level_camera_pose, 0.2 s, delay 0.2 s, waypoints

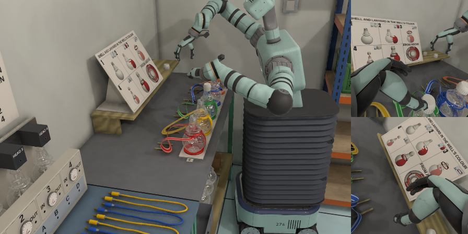R 24 561 1710, 0 100 -1, -98 0 -22, 56, tips 12 5 104, 20 73 105, 5 73 105. L 89 571 1452, 23 64 73, 93 8 -37, 70, tips 13 2 105, 20 -81 105, 5 -81 105. Base. Camera 1596, -2 47 88, 100 5 0
R506640678500600499402500478056t500500500i500500500m500500500 L522643613523564573593508463070t500500500i500500500m500500500 B500500500

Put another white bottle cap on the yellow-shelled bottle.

R494642705500600500402500481056t499500500m500501500 L522643613523564573593508464071t499500499i500499499 B500499500
